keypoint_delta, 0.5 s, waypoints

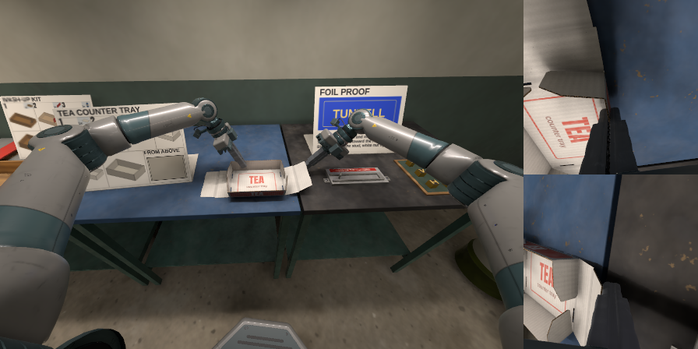R 177 478 551, -63 77 -3, 77 63 4, 0. L -79 470 562, 42 91 2, -4 0 100, 1. Base. Head 6 43. Camera 512, 0 69 73, 100 0 0

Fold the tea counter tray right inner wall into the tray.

R419425480554540503568533504 L499505500500500496500500505 B500499500
